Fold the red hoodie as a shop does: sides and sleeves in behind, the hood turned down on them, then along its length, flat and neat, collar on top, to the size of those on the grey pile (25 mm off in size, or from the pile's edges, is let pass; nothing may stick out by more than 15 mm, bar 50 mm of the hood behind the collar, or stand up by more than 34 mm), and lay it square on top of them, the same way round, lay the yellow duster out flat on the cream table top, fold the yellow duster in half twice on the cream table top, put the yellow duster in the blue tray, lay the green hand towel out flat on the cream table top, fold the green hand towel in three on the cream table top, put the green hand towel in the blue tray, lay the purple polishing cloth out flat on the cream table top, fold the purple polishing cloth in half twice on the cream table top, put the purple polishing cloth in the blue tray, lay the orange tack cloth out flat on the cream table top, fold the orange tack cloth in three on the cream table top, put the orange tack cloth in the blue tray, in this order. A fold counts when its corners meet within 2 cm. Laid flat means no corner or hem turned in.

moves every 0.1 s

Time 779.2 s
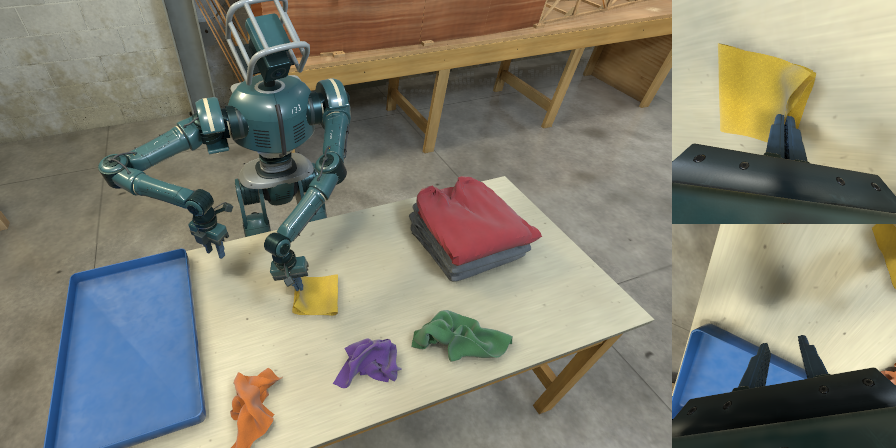C544 R405747467501600500589499455040e336688498 L472774452524597500403524501002e498695512

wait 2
L500504499
L499509499
L498512499
L498512499499500500500
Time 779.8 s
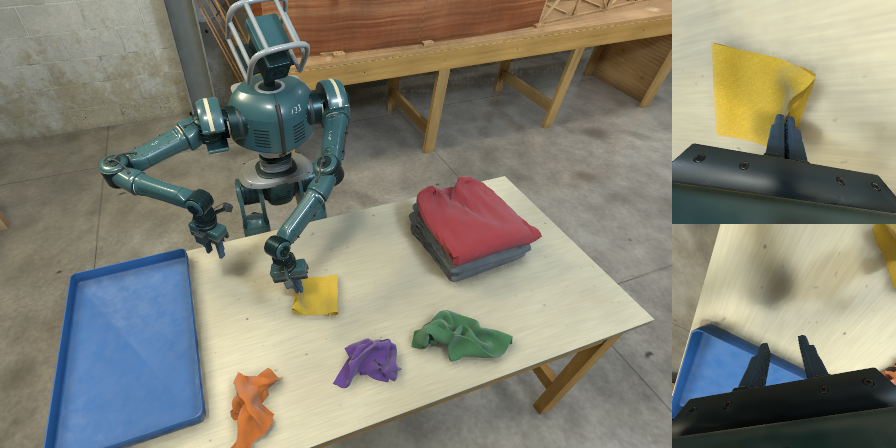C544 R405747467501600500589499455040e336688498 L472777452524597500403524501002e495698512

L498513500
L499514501
L499509500
hold
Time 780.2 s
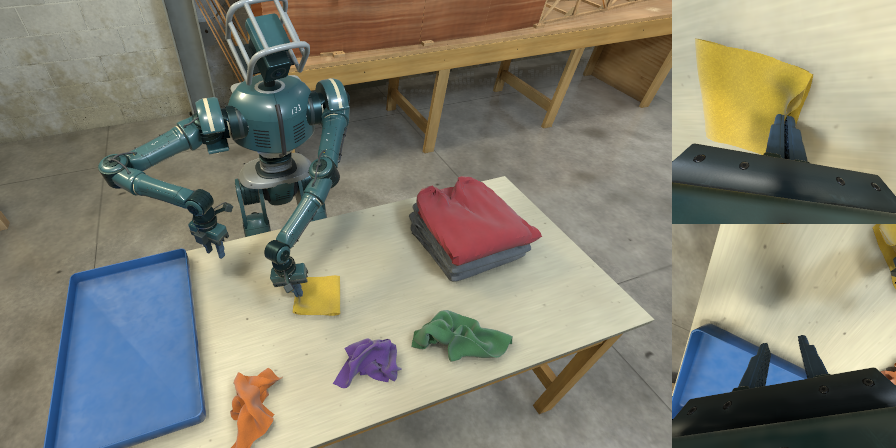C544 R405747467501600500589499455040e336688498 L471782452524597500403524500003e492701514

hold
L498501500500500502523
L496500499500500504500
L495499499500500505500
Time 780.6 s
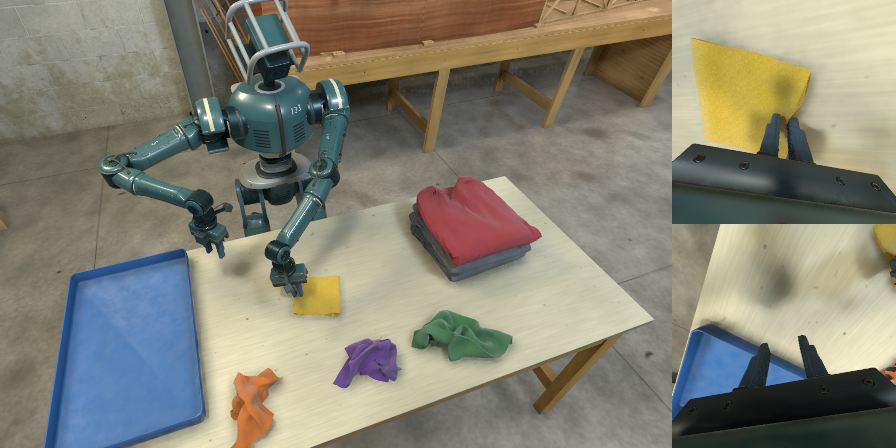C544 R405747467501600500589499455040e336688498 L470782452523597500403523500012e493701514

L495499500501500505500
L495499500501500505500
L494499499500500505505
L493499499500500504500
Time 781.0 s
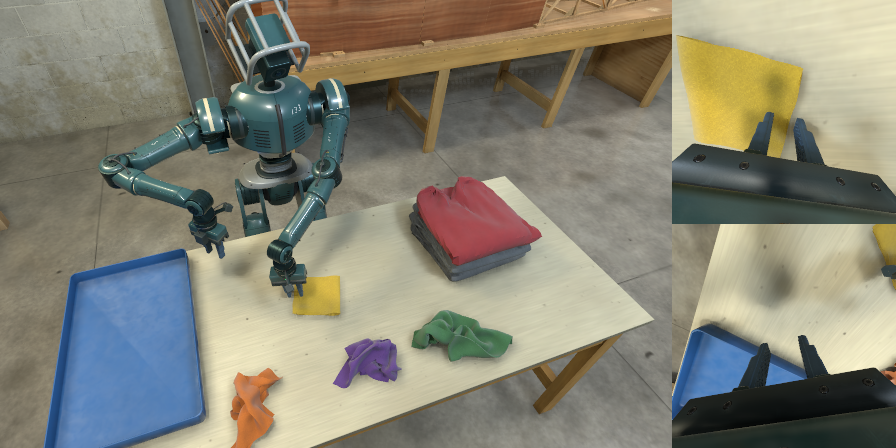C544 R405747467501600500589499455040e336688498 L468781452514599500401514501031e495701513

L491499500500500504500
L489499501500500505500
L491497500500500504505
L497488500500500503500
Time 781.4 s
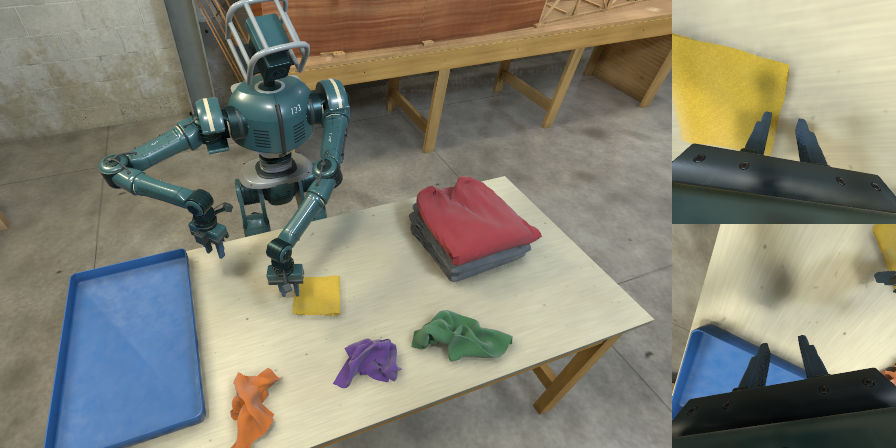C544 R405747467501600500589499455040e336688498 L464781452508600500400508500036e495701513

L502478499500500503500
L506473499500499503500
L507473499500500502505
L515475500500500502500
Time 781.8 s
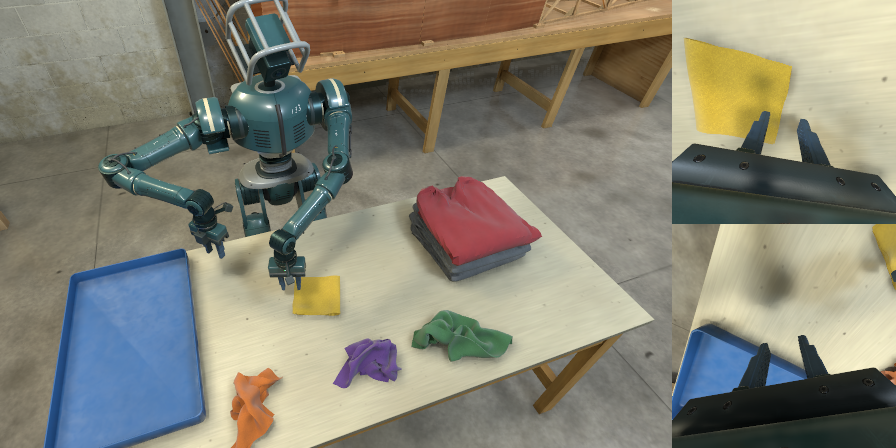C544 R405747467501600500589499455040e336688498 L466770451504600500400504500041e504694511

L525476500501500502500
L530477500501500502500
L529478500
L530477500500500501500
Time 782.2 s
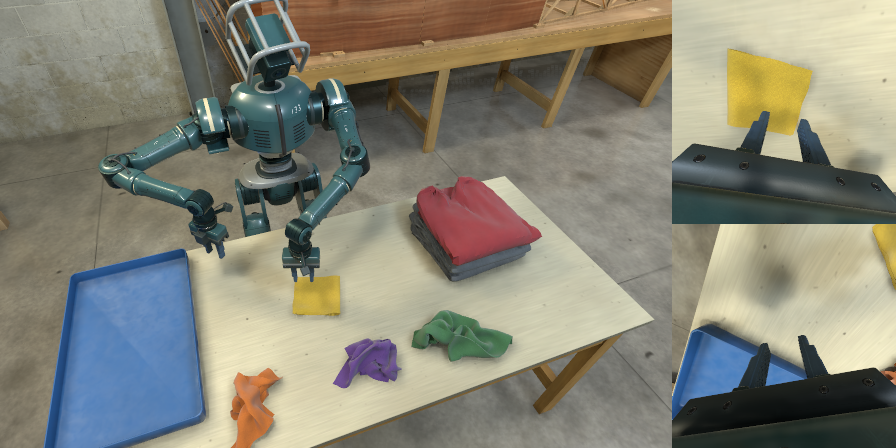C544 R405747467501600500589499455040e336688498 L478759451502600500400502500041e518687512

L528479499
L518487499500500501500
L506496500
hold
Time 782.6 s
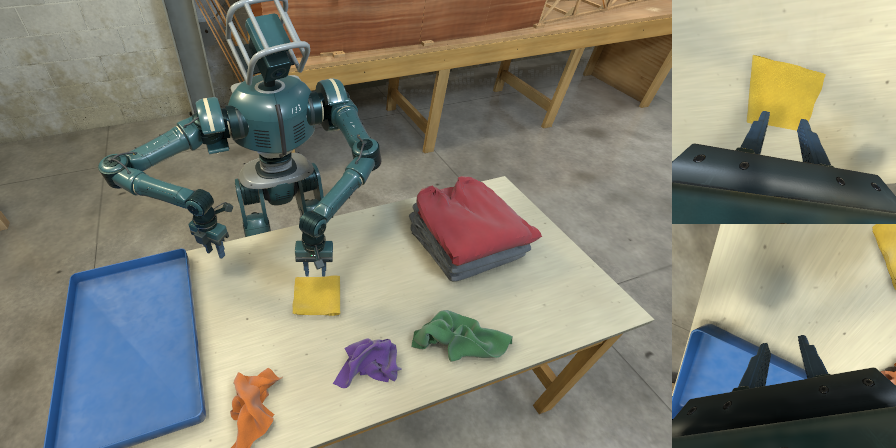C544 R405747467501600500589499455040e336688498 L486753451500600500400500500041e526683514

hold
R516503496500496500510 L512495509501505500500
R531506493500492500500 L524489518501510500500
R537507493500491499500 L530487520500512500500
